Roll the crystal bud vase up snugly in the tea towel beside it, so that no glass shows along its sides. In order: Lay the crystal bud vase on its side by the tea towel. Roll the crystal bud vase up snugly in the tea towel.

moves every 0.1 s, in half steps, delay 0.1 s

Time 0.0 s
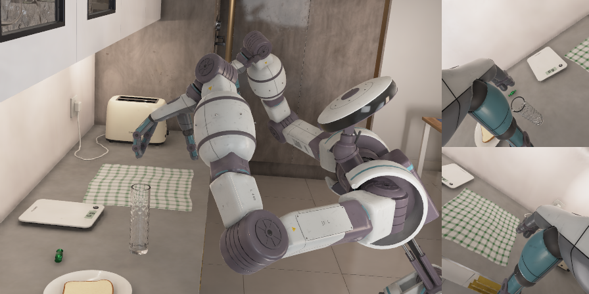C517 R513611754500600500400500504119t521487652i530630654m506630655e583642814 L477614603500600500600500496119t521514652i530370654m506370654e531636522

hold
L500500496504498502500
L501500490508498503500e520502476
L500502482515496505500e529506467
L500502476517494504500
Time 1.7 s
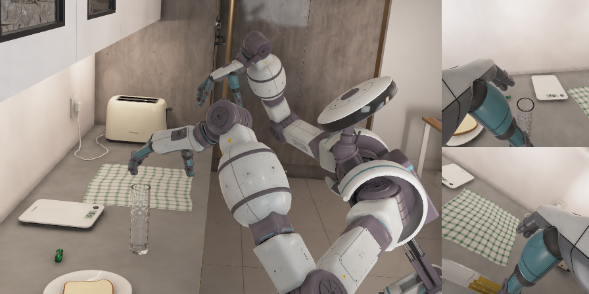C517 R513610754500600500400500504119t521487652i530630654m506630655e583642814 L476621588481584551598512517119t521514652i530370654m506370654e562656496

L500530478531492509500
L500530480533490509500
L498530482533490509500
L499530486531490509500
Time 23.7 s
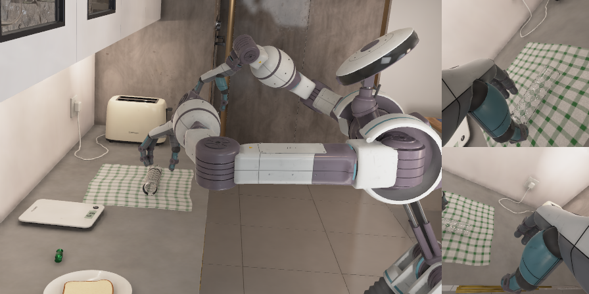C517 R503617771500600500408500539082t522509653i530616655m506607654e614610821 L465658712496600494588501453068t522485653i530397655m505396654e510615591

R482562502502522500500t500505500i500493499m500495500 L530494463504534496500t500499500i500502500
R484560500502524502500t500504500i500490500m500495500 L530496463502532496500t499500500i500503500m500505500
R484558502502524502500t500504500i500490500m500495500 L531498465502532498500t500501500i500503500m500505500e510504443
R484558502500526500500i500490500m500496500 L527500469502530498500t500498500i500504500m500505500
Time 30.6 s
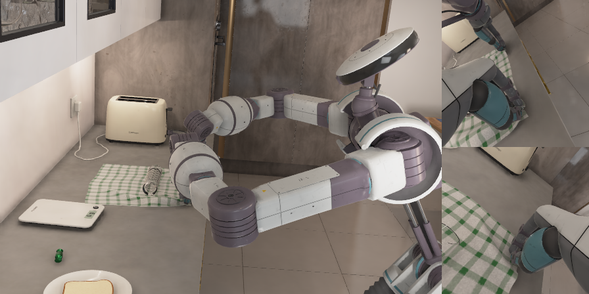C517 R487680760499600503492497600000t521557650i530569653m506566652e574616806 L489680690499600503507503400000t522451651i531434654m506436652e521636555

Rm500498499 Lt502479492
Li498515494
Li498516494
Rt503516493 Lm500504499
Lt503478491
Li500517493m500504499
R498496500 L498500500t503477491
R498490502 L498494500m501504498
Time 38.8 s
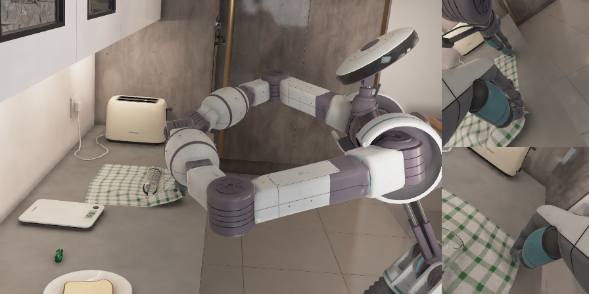C517 R486677758500600507499493600000t517557652i525567655m505561654e567598802 L485669690499600503507503400000t523450652i532434655m506439652e520629556

R498486500
R498490500
hold
Rt504496501i504497499m501503500
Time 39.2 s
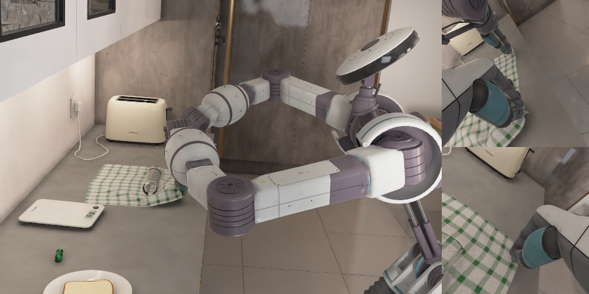C517 R485675758500600507499493600000t518557652i526567656m505561654e567597802 L485669690499600503507503400000t523450652i532434655m506439652e520629556

Rt504494501i504498499
hold
Rt502504498i499492497m500499499
Rt503515494i499485494m500496497
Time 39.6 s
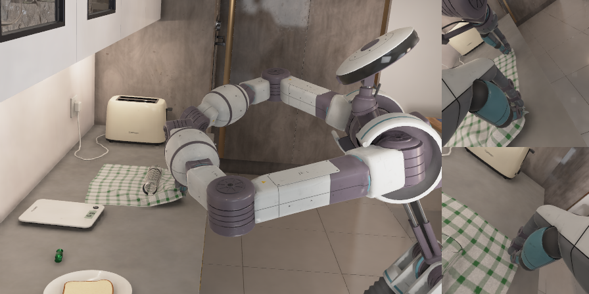C517 R485675759500600507499493600000t520556652i531566655m506563654e567597802 L485669690499600503507503400000t523450652i532434655m506439652e520629556

Rt504518493i499483493m500495497
Rt504518493m501495497
Rt503515494i497486494m501496498
Rt503511496i497488495m501497499
hold
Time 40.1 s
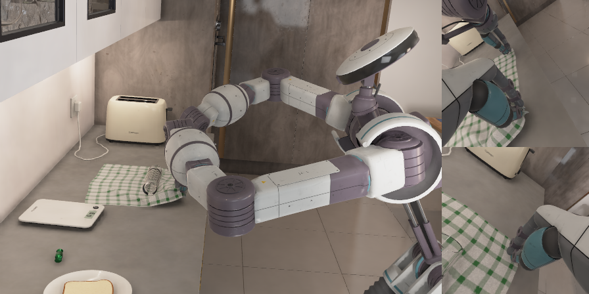C517 R485675759500600507499493600000t520558651i532565655m506562653e567597802 L485669690499600503507503400000t523450652i532434655m506439652e520629556

Rt503511496i499488495
Rt503509497i499489496
hold
Rt503508497m500497499
Rt502507498i498490497m500498499
Rt502505498i498491497
Rt502503499i498493497m500499499
Rt502501500i499495498m500500499
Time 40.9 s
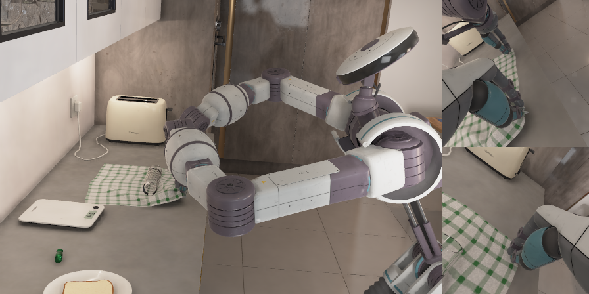C517 R485675759500600507499493600000t520556652i531566656m506562654e567597802 L485669690499600503507503400000t523450652i532434655m506439652e520629556

Rt502504498i499493497m500499499
Rt503507497i499491496m500498499
Rt503509497i499489496
Rt504518493i499483493m501494497
Ri499484493m501495497
Rt503510497i499489496m501497499
Rt503509497
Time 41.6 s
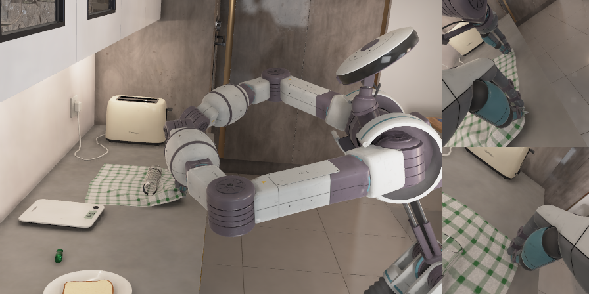C517 R485675759500600507499493600000t520557652i531566655m506563654e567597802 L485669690499600503507503400000t523450652i532434655m506439652e520629556

Rt503507497i498490496m500498499
Rt502504499i498492497m500499499
Rt502505498m500498499
Rt503508497i499490496
Rt503507498i499491497
Rt503508497i499490496
Rt503507498
Rt502505498i499492497
Rt502506498i499491497
hold
Rt503507498
Rt502506498
Rt502504499i499493497m500499499
hold
Rt502505498i498492497
Rt503508497i498490496m501498499
Ri499489496m501497499
Rt503510496i499488495
Rm500497498
Rt503509497i499489496
Rt503513495i499486495m500496498
Rt504514495
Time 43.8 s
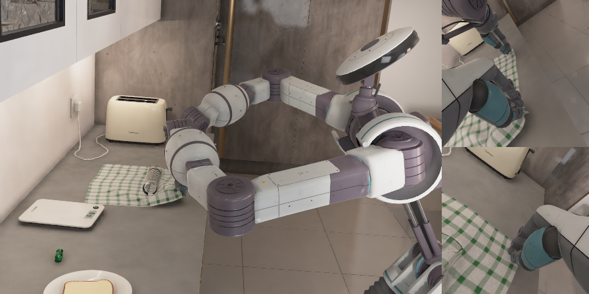C517 R485675759500600507499493600000t520557651i530566655m505563654e567597802 L485669690499600503507503400000t523450652i532434655m506439652e520629556

Rt503510496i499488495m501497498
Rt503506498i499491496m501498499
hold
Rt503512495i498487495m500496498
Rt503513495i498486495
hold
Rt503510496i499488495
Rt503508497i500489496m501497499
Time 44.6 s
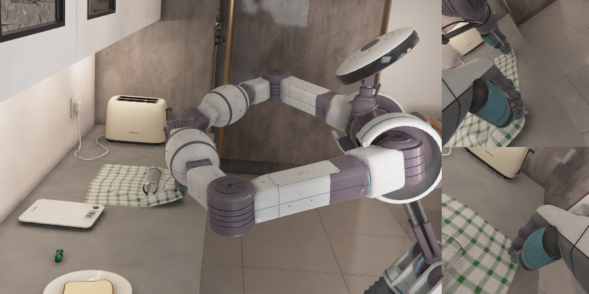C517 R485675759500600507499493600000t520557651i530566655m505563654e567597802 L485669690499600503507503400000t523450652i532434655m506439652e520629556

Rt503509497
Rt504511496i499488495m501497498
Rt503509497i499489496
hold
Rt503512496i499487495m500496498
Rt503511496i498488495m500497498
Rt503508497i498490496m500498499
Rt503506498i498491496
Rt503508497i499490496
Rt503509497i499489496m501497499
Rt503511496i499488495m501496498
Rt503510496m501497498
Rt503509497i499489496
Rt503512495i499487495m500496498
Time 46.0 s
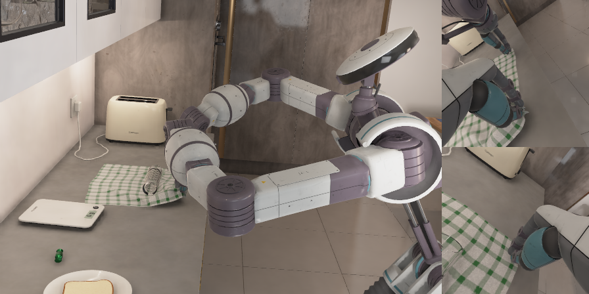C517 R485675759500600507499493600000t520557651i530566655m506563654e567597802 L485669690499600503507503400000t523450652i532434655m506439652e520629556

Rt504514494i499485494m500495497
Rt503513495i499486494m500495498
Rt504514495i499485494m501495498
Ri499485494
Rt503511496i499488495m501496498
Rt503507497i499490496m500497498
Rt503508497i499489496
Rt503510496i499488495
Rt503514495i498486495m501495498
hold
Rt503512496i499487495m501496498
Rt503504499i500492497m500498499
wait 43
Rt502502499i499494498m500500499
R500500502498500500500t502490501i500508500m500512501
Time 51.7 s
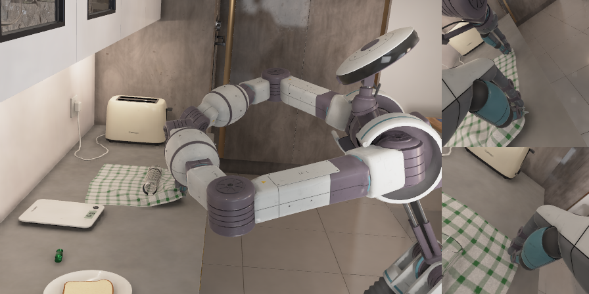C517 R485675759500600507499493600000t520556652i531566655m505563654e567597802 L485669690499600503507503400000t523450652i532434655m506439652e520629556

R501500506496500500500t502477502i500519501m499529504
R501500508494502501500t502472502i500524500m499528501
R503500508494502499500t500473500i499521499m501517498
R503502508494502499500i499513499m501508498
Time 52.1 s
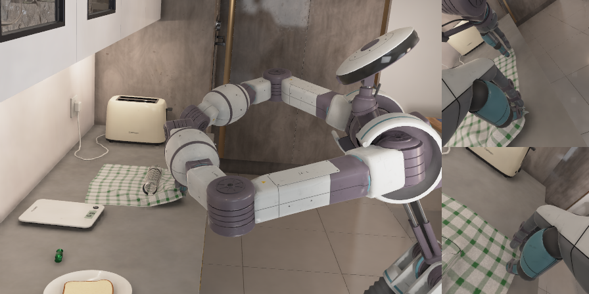C517 R485675759500600504500496600036t522532654i531587656m505590656e569597803 L485669690499600503507503400000t523450652i532434655m506439652e520629556

R501504508494500501500
R501506508494500501500t500497500m500503500
R501506508
R500506504496502500500
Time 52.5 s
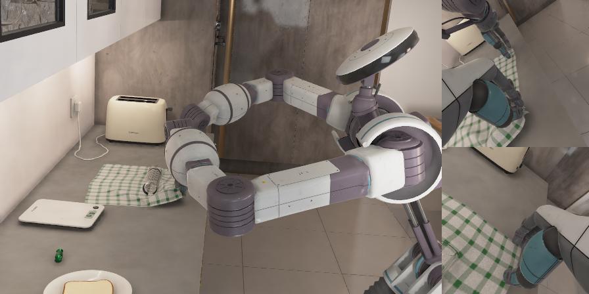C517 R486676761500600500500500600056t521520653i530596655m506596654e571598805 L485669690499600503507503400000t523450652i532434655m506439652e520629556

R498508502
R500510500
R500512500
R500514500
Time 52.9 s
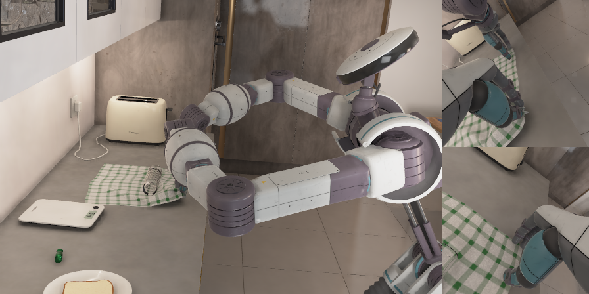C517 R486677761500600498501502600056t521520653i530596655m506596654e572599805 L485669690499600503507503400000t523450652i532434655m506439652e520629556

R500514500
R500512500
R500510500
R500510500
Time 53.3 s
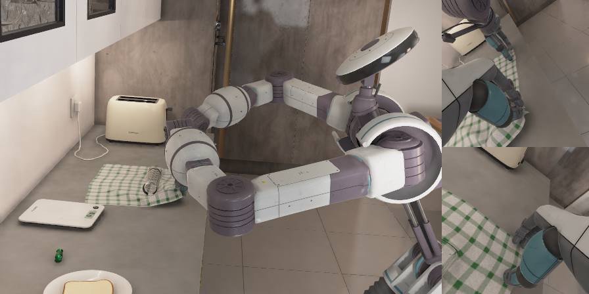C517 R486680761500600498501502600056t521520653i530596655m506596654e571600805 L485669690499600503507503400000t523450652i532434655m506439652e520629556

hold
hold
R500510500t500502500i500498500m500499501
R500510498t500505500i500497500m500499500
R500510498496500498500t501514499i500491499m500496500
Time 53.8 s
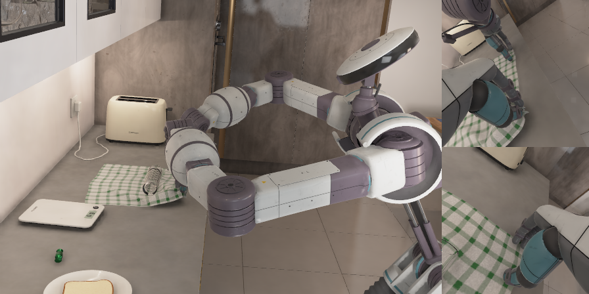C517 R486680761500600499501501600055t521521653i530596655m505596654e571600805 L485669690499600503507503400000t523450652i532434655m506439652e520629556

R500510496t502522496i500485498m500493499
R500510496t502526494i500481496m501490498
Rt501520495i500485497m501490499
R500506496496498500500t500509498m500493500
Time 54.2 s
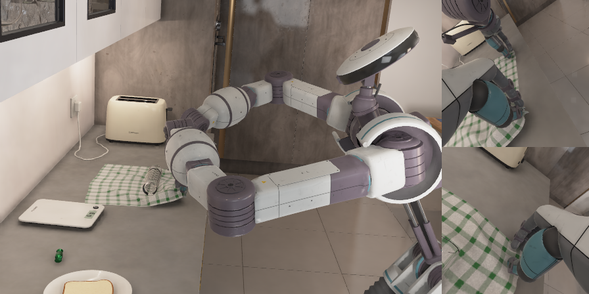C517 R486680761500600499501501600016t523546649i529579652m506586652e571600805 L485669690499600503507503400000t523450652i532434655m506439652e520629556

Rt499500501i500497501m500496501
R500504498498500500500t499495503i500501502
R500504498t499494503i500502502
R500506496t499493502i500504501m500501501
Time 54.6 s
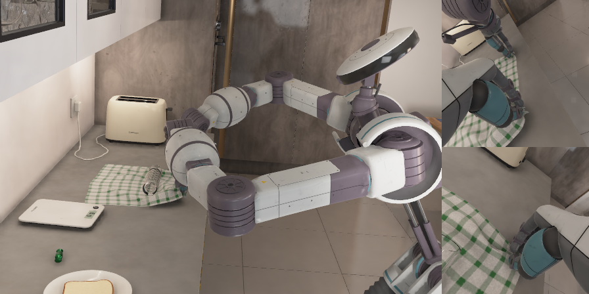C517 R486680760500600498501502600009t523548650i529574652m506580652e571600805 L485669690499600503507503400000t523450652i532434655m506439652e520629556

R500506496t499491503i500505502m500501502
R500506496t499490502i500506502
R500508496t500494502i500504502m500502502
Rt500498501m500498501
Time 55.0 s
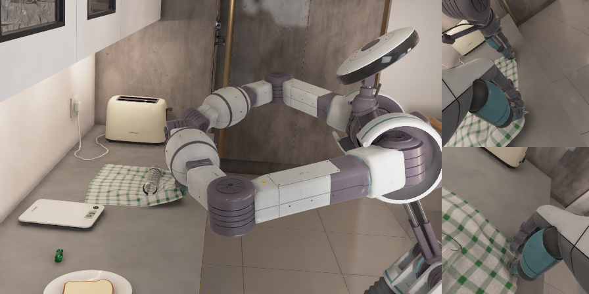C517 R486680759500600498501502600021t521538653i529577654m506581654e571600804 L485669690499600503507503400000t523450652i532434655m506439652e520629556

R500508498t500505499i500501500m499500500
Rt501510498i500497499m500499500
Rt501509498i500496499m500499500
Rt500505499i500497500
